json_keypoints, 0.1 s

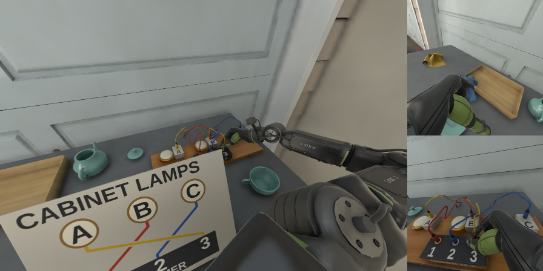R 387 -419 72, 32 62 -72, 89 -46 -1, 0, tips 22 39 124, 17 51 125, 7 45 63, -10 43 56, -22 42 51. L 478 399 225, 43 -55 -72, -77 -63 1, 64, tips 15 7 124, 15 -100 125, 6 -43 74, -10 -40 66, -21 -39 59. Base. Head -40 40. Camera 85 -52 523, 59 -49 -64, -64 -77 0
{"right": {"points": [349.3, -493.0, 158.8, 378.5, -414.3, 72.5, 396.3, -423.5, 72.4], "thumb": [21.7, 38.8, 123.7], "index": [16.9, 51.3, 124.6], "middle": [6.6, 45.4, 62.5], "ring": [-9.8, 42.6, 55.9], "little": [-21.8, 41.5, 51.2]}, "left": {"points": [425.9, 465.0, 311.0, 445.2, 372.8, 225.5, 510.4, 426.1, 224.3], "thumb": [15.2, 7.4, 124.5], "index": [14.8, -100.3, 125.4], "middle": [6.5, -43.4, 74.3], "ring": [-9.7, -39.9, 65.9], "little": [-20.9, -39.1, 59.1]}, "base": [0.0, 0.0, 0.000], "head": [-0.698, 0.699]}

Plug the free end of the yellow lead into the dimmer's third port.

{"right": {"points": [349.5, -494.4, 161.9, 378.4, -415.6, 75.6, 396.1, -424.8, 75.4], "thumb": [21.4, 35.3, 123.6], "index": [16.5, 55.2, 124.5], "middle": [6.6, 44.5, 63.2], "ring": [-10.2, 43.0, 55.5], "little": [-21.3, 41.1, 51.7]}, "left": {"points": [425.9, 464.0, 311.3, 445.3, 371.9, 225.9, 510.3, 425.0, 224.7], "thumb": [14.4, 7.6, 124.5], "index": [14.8, -101.3, 125.4], "middle": [6.4, -43.3, 74.3], "ring": [-9.8, -39.9, 65.9], "little": [-20.7, -39.0, 59.1]}}
